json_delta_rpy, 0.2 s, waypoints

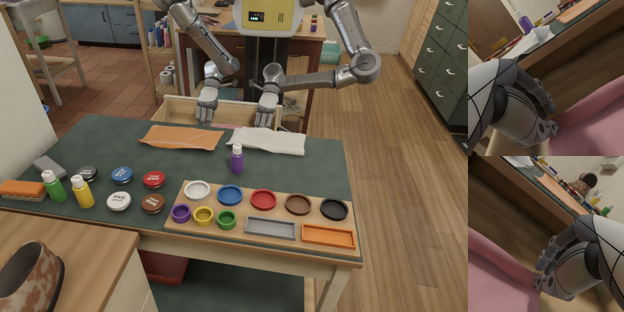R 543 -182 730, 31 -6 -95, 95 -8 31, 7, tips 17 40 134, 25 62 135, 7 63 135, -11 62 131. L 550 18 730, 34 -9 -94, -94 2 -34, 10, tips 16 -38 134, 25 -64 135, 7 -65 135, -11 -64 131. Base. Camera 1506 62 1376, -77 -11 -63, -15 99 0

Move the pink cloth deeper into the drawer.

{"right": {"position": {"x": 7.9, "y": 0.0, "z": 4.4}, "grip": 0.13, "thumb": {"thumb_x": -0.4, "thumb_y": -4.0, "thumb_z": 0.0}, "index": {"index_x": 0.0, "index_y": 2.6, "index_z": 0.0}, "middle": {"middle_x": -0.1, "middle_y": 2.5, "middle_z": 0.1}, "ring": {"ring_x": -0.2, "ring_y": 2.8, "ring_z": 0.0}}, "left": {"position": {"x": 7.0, "y": 0.1, "z": 4.3}, "grip": 0.16, "thumb": {"thumb_x": -0.4, "thumb_y": 4.0, "thumb_z": -0.1}, "index": {"index_x": 0.0, "index_y": -3.1, "index_z": 0.0}, "middle": {"middle_x": 0.0, "middle_y": -2.5, "middle_z": 0.0}, "ring": {"ring_x": 0.0, "ring_y": -3.5, "ring_z": 0.0}}, "base": {"forward": 0.0, "left": 0.1, "turn_left": 0.0}}
